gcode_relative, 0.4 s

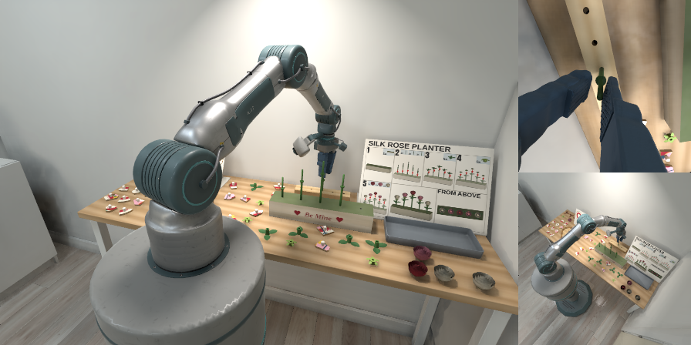R 686 -248 117, -1 0 -100, -83 55 1, 17. Base. Camera -380 -281 600, 87 25 -41, 27 -96 -2

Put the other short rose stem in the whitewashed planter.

G91 G1 X1.2 Y-0.9 Z-7.6 A0.1 B0.2 C0.0 S10.0
